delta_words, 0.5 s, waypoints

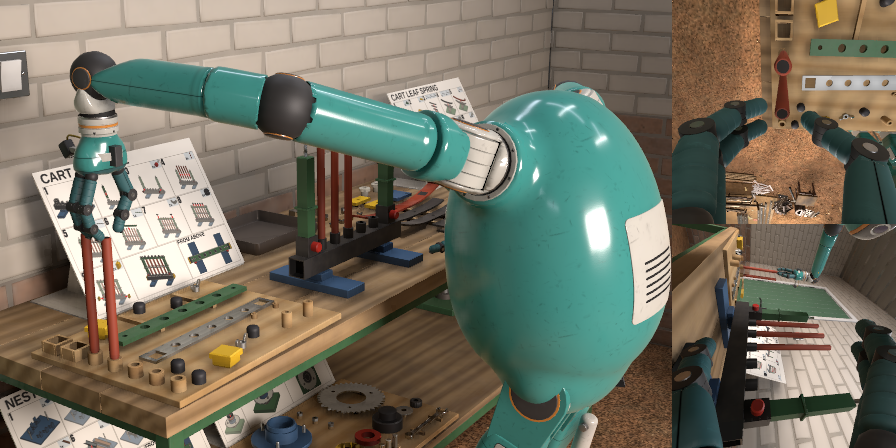R 232 561 1999, -75 -21 -62, 28 -96 -2, 126, tips 0 -75 146, 12 74 147, -12 74 147. L -360 421 1453, 0 100 0, 58 0 81, 31, tips 0 25 146, 12 -24 147, -12 -24 147. Base. Camera 1523, 0 28 96, 100 1 0

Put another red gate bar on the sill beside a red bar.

Rt500500500i500500500m500500500 L left 1 down 20 close 2t500499500i500501500m500501500
